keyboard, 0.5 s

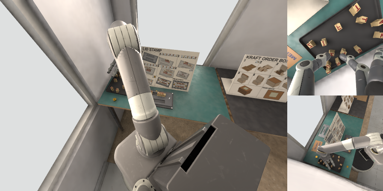R -173 598 714, -5 100 -5, -74 -7 -67, 28, tips 0 -27 176, 30 122 159, 0 25 178, -30 125 157. Base. Head -42 54. Camera 679, 0 81 59, 100 0 0

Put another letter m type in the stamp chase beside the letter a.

> a3 f7 w11 q6
